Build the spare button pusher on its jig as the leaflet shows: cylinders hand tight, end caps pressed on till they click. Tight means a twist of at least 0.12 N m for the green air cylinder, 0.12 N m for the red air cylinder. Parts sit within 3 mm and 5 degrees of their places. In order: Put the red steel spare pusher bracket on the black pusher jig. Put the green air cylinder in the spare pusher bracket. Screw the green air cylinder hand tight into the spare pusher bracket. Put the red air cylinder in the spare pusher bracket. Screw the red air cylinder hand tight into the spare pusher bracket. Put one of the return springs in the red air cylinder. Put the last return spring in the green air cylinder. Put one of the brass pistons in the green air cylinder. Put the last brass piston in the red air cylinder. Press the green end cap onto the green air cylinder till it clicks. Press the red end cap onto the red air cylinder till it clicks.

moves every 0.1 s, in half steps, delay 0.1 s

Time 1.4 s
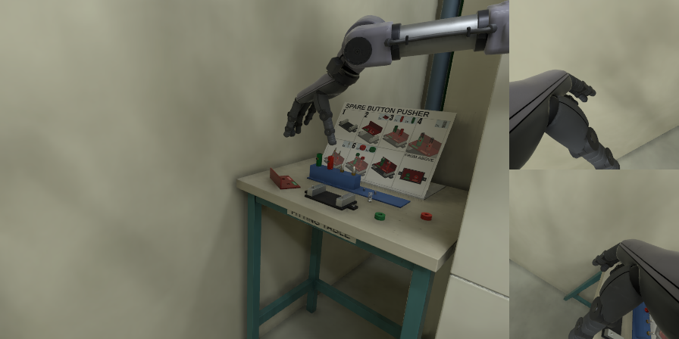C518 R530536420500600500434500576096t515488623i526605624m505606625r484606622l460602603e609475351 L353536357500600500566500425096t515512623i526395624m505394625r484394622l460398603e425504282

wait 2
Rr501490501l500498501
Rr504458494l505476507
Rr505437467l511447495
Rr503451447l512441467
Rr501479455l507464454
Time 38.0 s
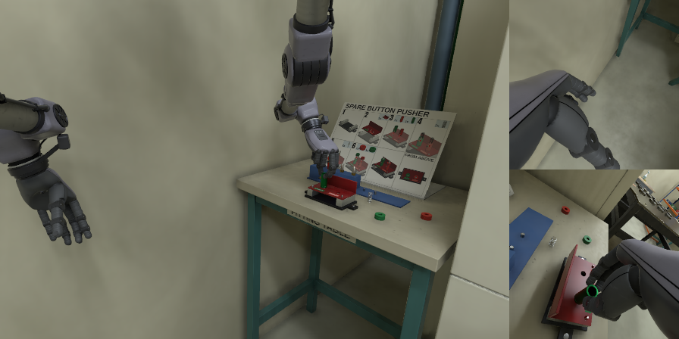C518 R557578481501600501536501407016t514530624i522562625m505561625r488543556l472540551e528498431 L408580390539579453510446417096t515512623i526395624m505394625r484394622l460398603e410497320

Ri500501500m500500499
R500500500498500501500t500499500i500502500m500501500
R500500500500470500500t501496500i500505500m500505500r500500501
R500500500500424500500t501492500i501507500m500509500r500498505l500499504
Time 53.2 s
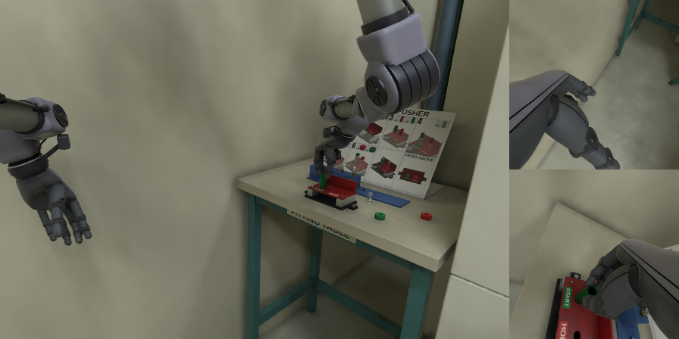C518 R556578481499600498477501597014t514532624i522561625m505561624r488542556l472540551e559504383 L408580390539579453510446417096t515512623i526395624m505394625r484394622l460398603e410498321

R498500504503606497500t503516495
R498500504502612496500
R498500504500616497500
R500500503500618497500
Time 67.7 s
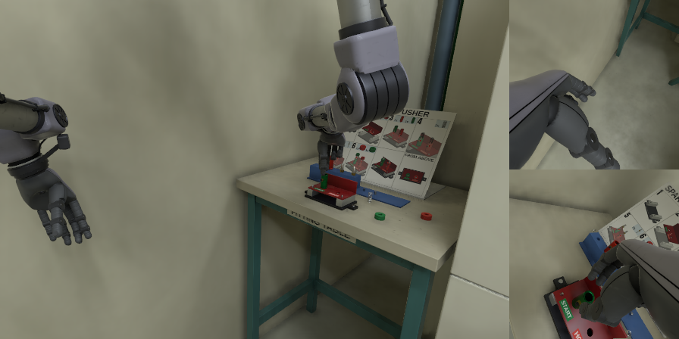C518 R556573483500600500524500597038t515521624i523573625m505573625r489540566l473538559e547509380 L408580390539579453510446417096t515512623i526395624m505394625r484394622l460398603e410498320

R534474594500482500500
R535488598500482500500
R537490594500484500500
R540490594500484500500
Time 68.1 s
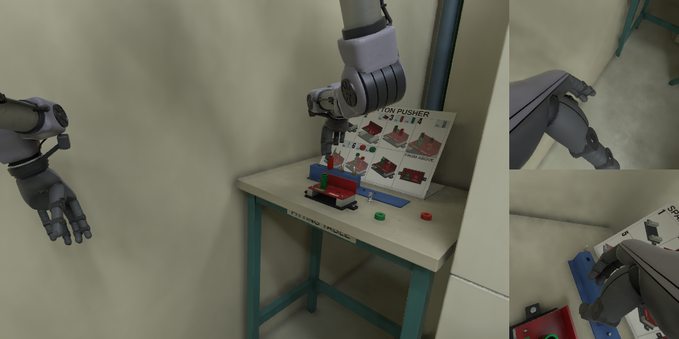C518 R562567501500600500511500599038t515520624i523573625m505573625r489540566l473538559e552506396 L408580390539579453510446417096t515512623i526395624m505394625r484394622l460398603e410498320

R538490589500484500500
R528504568502486499500
R515518540502492499500
R504520515
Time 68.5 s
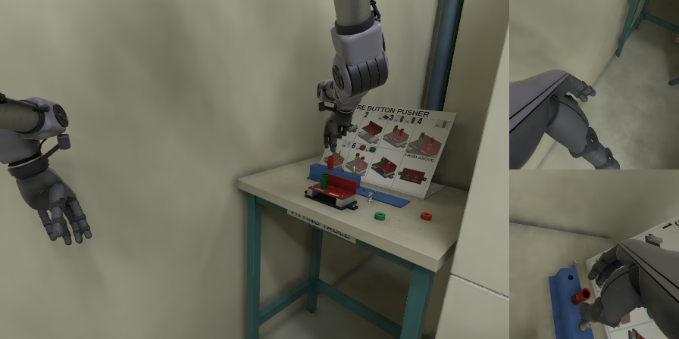C518 R570565518500600500500500600038t515520624i523573625m505573625r489540566l473538559e553500417 L408580391539579453510446417096t515512623i526395624m505394625r484394622l460398603e410497320

hold
hold
hold
R500520497
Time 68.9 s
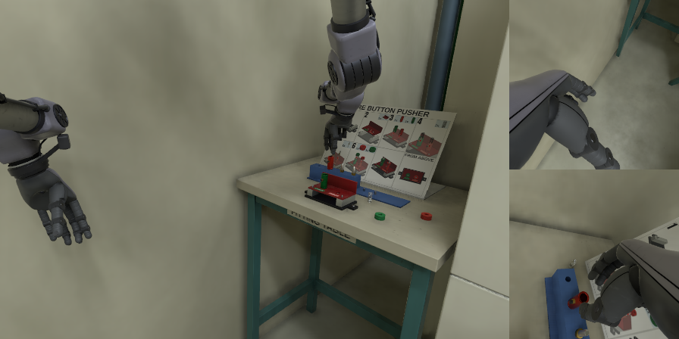C518 R571568520500600500499500600038t515520624i523573625m505573625r489540566l473538559e551498421 L408580390539579453510446417096t515512623i526395624m505394625r484394622l460398603e410498320

R499538496
R499544496
R500534497
R500518500
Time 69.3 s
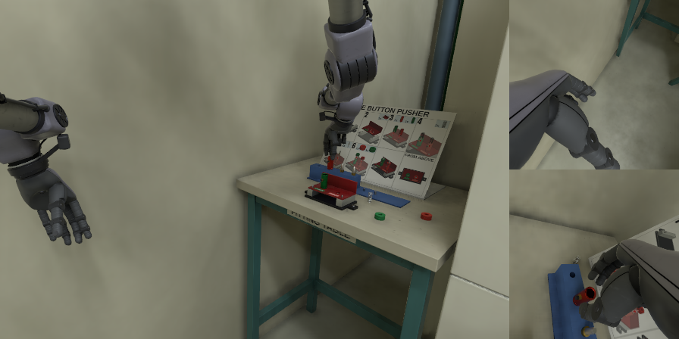C518 R571574520500600500499500600038t515520624i523573625m505573625r489540566l473538559e550498423 L408580390539579453510446417096t515512623i526395624m505394625r484394622l460398603e410498320

hold
R500502500
Rt500501500i500499500m500498500
Rt500504500i500496500m500495500
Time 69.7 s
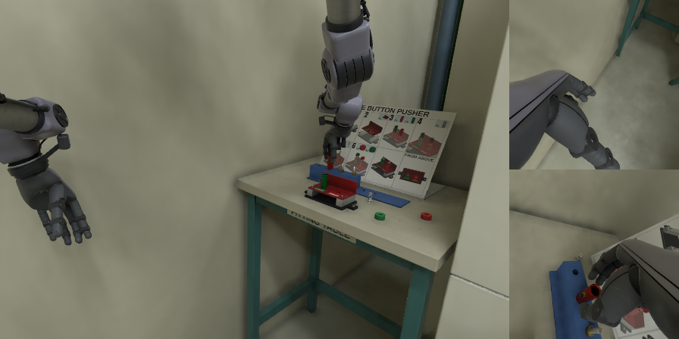C518 R571576520500600500499500600038t515520624i523573625m505573625r489540566l473538559e549498424 L408580390539579453510446417096t515512623i526395624m505394625r484394622l460398603e410498321

Rt500508500i499493500m500492500
Rt500510500i499490500m500490500
Rt500509500i499494500m500495500
Rt500502500i500496500m500495500
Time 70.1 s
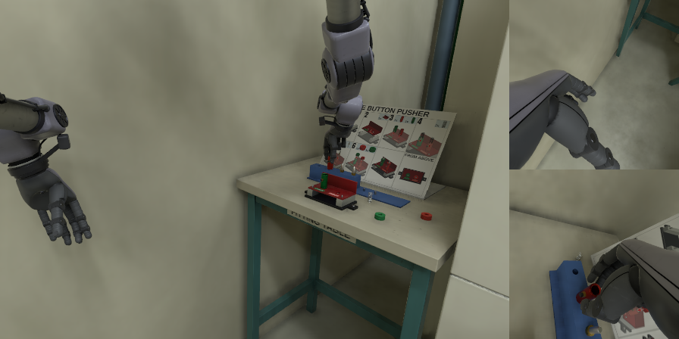C518 R571576520500600500499500600023t515528624i522566625m505565625r489540566l473538559e549497424 L408580390539579453510446417096t515512623i526395624m505394625r484394622l460398603e410498320

Rt500497500i500499500m500499500
Rt501512496i499493498m500492497r500501499l500500499
Rt503527489i499487495m500487493r500500497l500500497
Rt502526491i499488496
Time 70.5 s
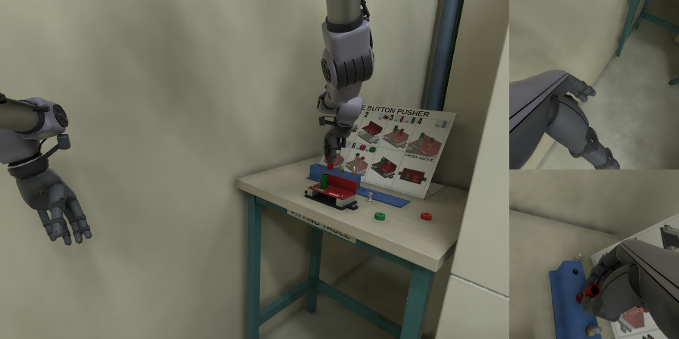C518 R571576520500600500499500600016t516531624i522561625m505561625r489540565l473538559e549497424 L408580390539579453510446417096t515512623i526395624m505394625r484394622l460398603e410498320

Rt502523491m500488494r500500497l500500498
Rt502521492m500488495r500500497l500500498
Rt501520493i499490497m500489496l500500498
Rt501517494i499491497m500490496r500500497l500500498
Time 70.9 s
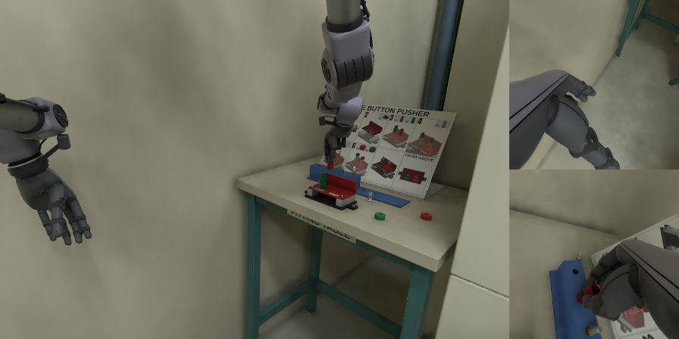C518 R571576520500600500499500600013t516533623i522561625m505561625r489540561l473538556e549497424 L408580390539579453510446417096t515512623i526395624m505394625r484394622l460398603e410498320

Rt501515495i499492497l500501498
R500496500t501512496i500494498m500492496r500501497l500501498
R500482500t501511497m500492497l500501498
R500464497t501511497i500495498m500493497r500501498
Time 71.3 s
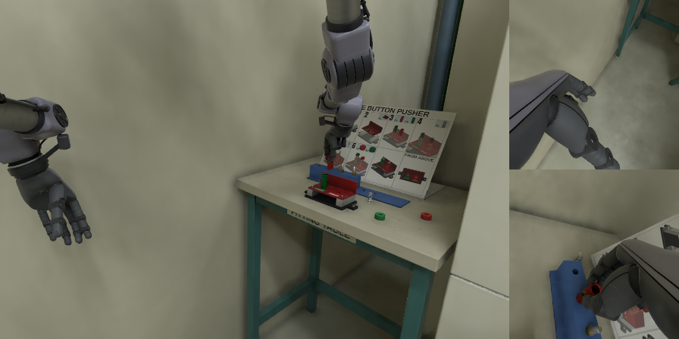C518 R571576520500600500499500600013t515533623i522561625m505561625r489540558l473538553e549498424 L408580390539579453510446417096t515512623i526395624m505394625r484394622l460398603e410498320

R498446478r500501499l500501499
R496442454r500502499
R493464423t501514496m500493497l500501499
R490488404t501517494i499493498m500491496
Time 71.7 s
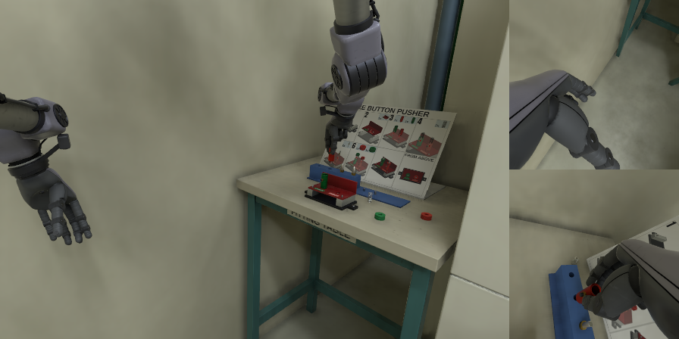C518 R570567515501600500499500600014t515532624i522560624m505561625r488542556l472539551e554501414 L408580390539579453510446417096t515512623i526395624m505394625r484394622l460398603e410498321

R488508395t502519493i499492497m500490495
R487510394500498503500t502520493i499491497
R487512391t502519493m500489495
R488514395
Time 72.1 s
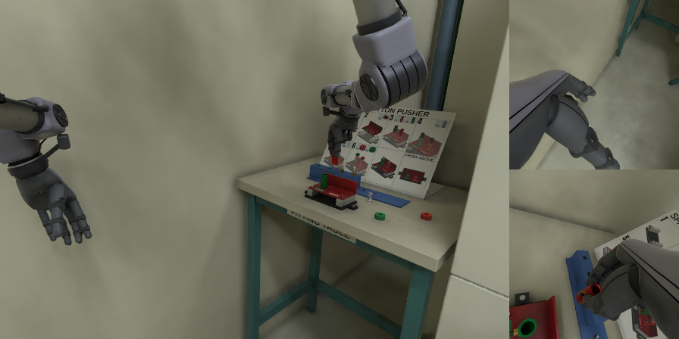C518 R568566495501600500499500600013t515533624i522560624m505561625r488543556l472540551e561503391 L408580390539579453510446417096t515512623i526395624m505394625r484394622l460398603e410498321

R487524401
R491534414
R494544443
R495544473
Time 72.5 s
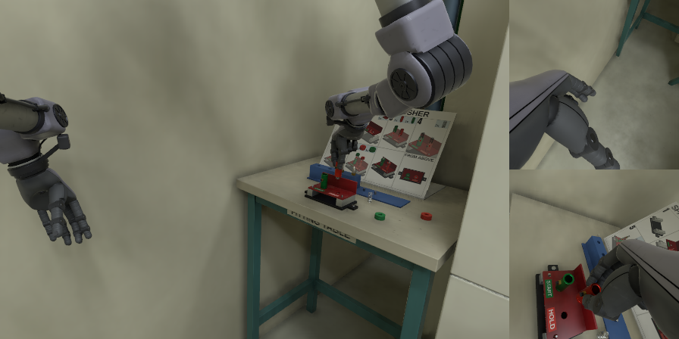C518 R565570475500600500498500600013t516533623i522560624m505561625r488543556l472540551e565501372 L408580390539579453510446417096t515512623i526395624m505394625r484394622l460398603e410498321

R498528494
hold
R502502499
Rt501518494m500490496
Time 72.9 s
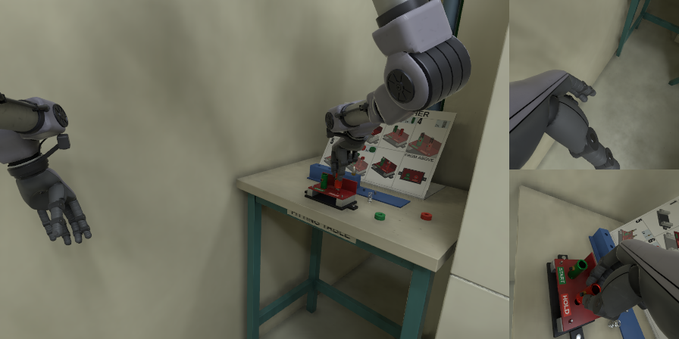C518 R565576471500600500498500600013t516533623i522560624m505561625r488543556l472540551e562502370 L408580390539579453510446417096t515512623i526395624m505394625r484394622l460398603e410498321

R500502500
R503506500
R503512500t501517494i499492498
R502512499i499493498
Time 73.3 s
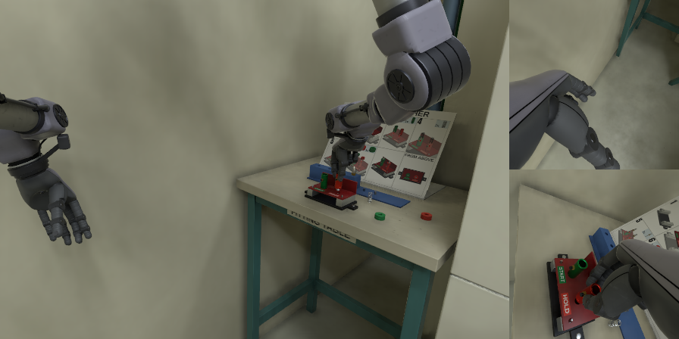C518 R565577471500600500498500600013t515533624i522560624m505561625r488543556l472540551e562502370 L408580390539579453510446417096t515512623i526395624m505394625r484394622l460398603e410498320

R498506501t502516495m500490496
R498504501t501515495m500491496
R500504500
R502506499t501514495i500494498
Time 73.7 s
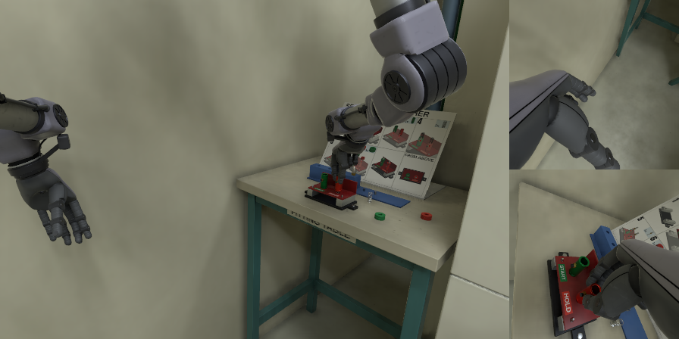C518 R565579471500600500498500600013t515533624i522560625m505561625r488543556l472540551e561502371 L408580390539579453510446417096t515512623i526395624m505394625r484394622l460398603e410498320

R500504500
R500504503
R501504502t502518494i500493498m500491496
Rt502520493i499493497m500491496
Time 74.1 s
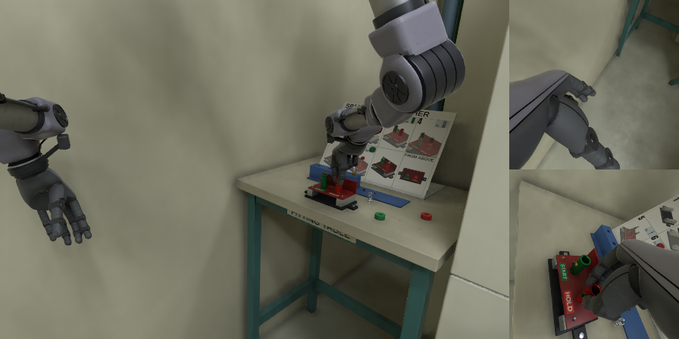C518 R565580471500600500498500600014t515532624i522560624m505560625r488543556l472540551e561503371 L408580390539579453510446417096t515512623i526395624m505394625r484394622l460398603e410498320

Rt502521492i499493497m500491496
hold
Rt502522492i499492498m500490496
R500502500500508500500t502524491i499491497m500489495
R501502502500538500500
R501504502498572501500t502522492i499492497m500490496
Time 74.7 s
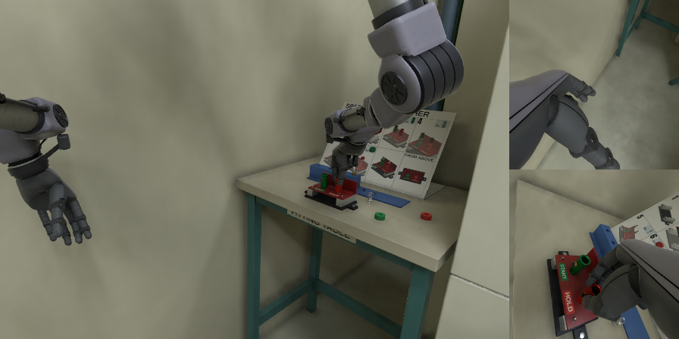C518 R565580471500600500502500600013t515532623i522559624m505560624r488543556l472540551e560503371 L408580390539579453510446417096t515512623i526395624m505394625r484394622l460398603e410498321

R501502502499596498500t502521492i499493497m500491496
R503502500499606498500t502520493i500493498
R501502502500612497500t502519493
R503502500500612497500
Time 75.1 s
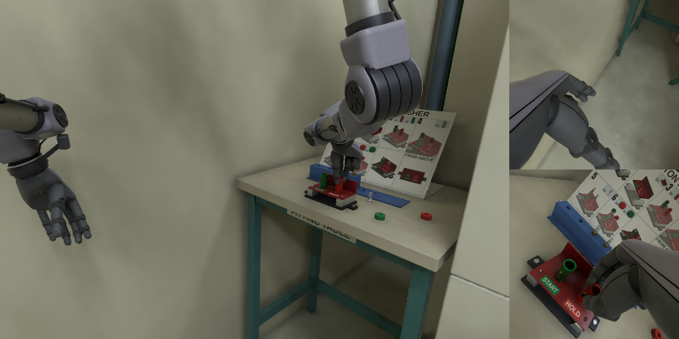C518 R565580471499600500564501576013t515532623i522560624m505560625r488543556l472540551e548508373 L408580390539579453510446417096t515512623i526395624m505394625r484394622l460398603e410498321

R503500500499612498500t502519494i500493498
R502500499499612498500t502518494m500491497
R502500499499612498500i500494498
R503500497497612500500t502517495m500492497
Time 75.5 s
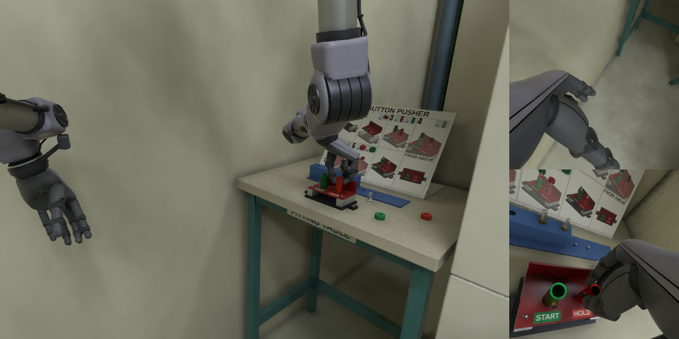C518 R565580472499600501600501508013t515532623i522560625m505561625r488543556l472540551e535511387 L408580390539579453510446417096t515512623i526395624m505394625r484394622l460398603e410498320

R503500497497612500500t502516495
R502500496497612500500t502514496i500495498m500493497
R502500496497610500500t501506498i500498499m500497498
R502500496497610500500t499500500i500500501m500501500
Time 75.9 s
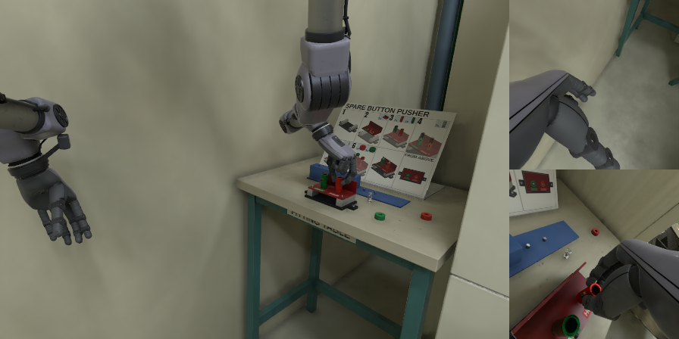C518 R566580471499600501576501435014t515532624i522560624m505561625r488543556l472540551e532508408 L408580390539579453510446417096t515512623i526395624m505394625r484394622l460398603e410498320

R500498497497580500500t499500500i500501500
R500498497497542500500t500500499m500501500
Rt501500500i500501500
R502500499498498501500t501499500i500502500m500502500
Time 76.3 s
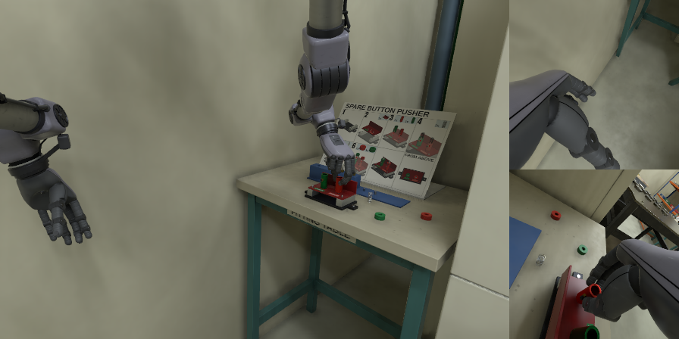C518 R566579471500600500538500408018t514529624i522561625m505562625r488543556l472540551e535503421 L408580390539579453510446417096t515512623i526395624m505394625r484394622l460398603e410498320

R503498500498464501500t501495500i501506500m500506500r500499502l500499501
R501496502500420500500t501493500i501508500m500508500r500499505l500499504
R496496498500392500500t500494500r500497506l500499505
R496496498500384500500t500498500r500498506l500499505
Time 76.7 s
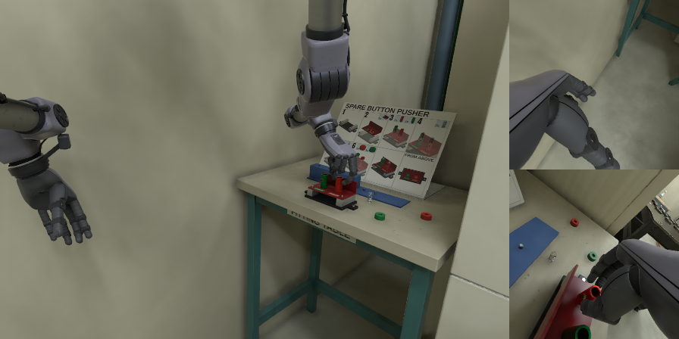C518 R566579471499600500569500427030t515524624i522568625m505569625r488542559l473539553e534505416 L408580391539579453510446417096t515512623i526395624m505394625r484394622l460398603e410498321

R498494501502386499500r500499505l500499504
R498494501503384500500l500499503
R499496498503382500500r500500502l500499502
R499498498503382500500
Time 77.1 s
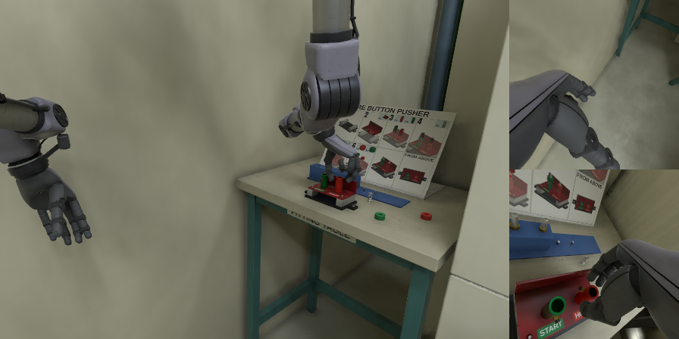C518 R566578471499600499600501500033t515523624i523570625m505571625r489540565l473538558e533511395 L408580390539579453510446417096t515512623i526395624m505394625r484394622l460398603e410498321

R497498500503384500500l500500501
R497498500503382500500
R499498498503382500500
R500498500503384500500
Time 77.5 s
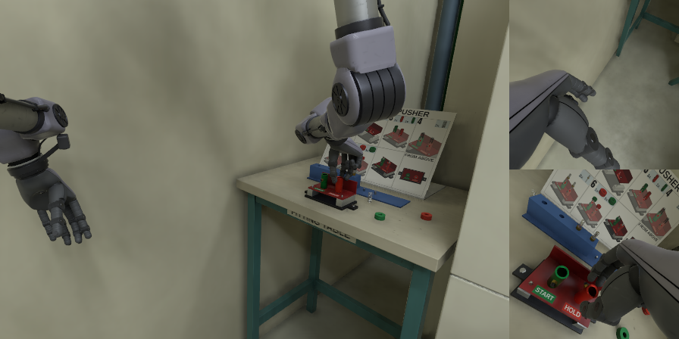C518 R565578471500600499569501573033t515523624i523570625m505571625r489540566l473538559e543510376 L408580390539579453510446417096t515512623i526395624m505394625r484394622l460398603e410498321

R500496500503386503500
R500496500503396503500
R500496500503400503500
R500498500501404502500
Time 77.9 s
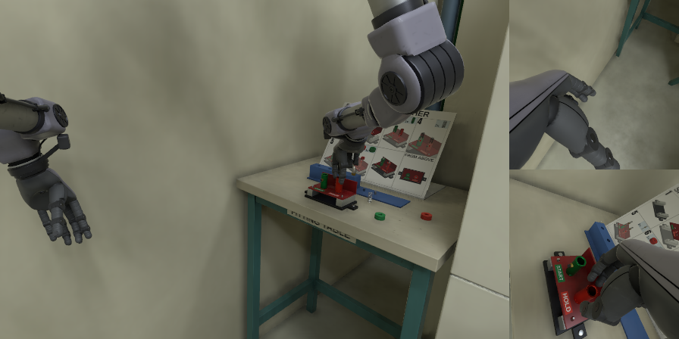C518 R565578471500600499498501600033t515523624i523570625m505571625r489540566l473538560e560503370 L408580390539579453510446417096t515512623i526395624m505394625r484394622l460398603e410498320

R500498500501404502500
R498498501500398503500
R501498502500396503500
R500496503500392503500
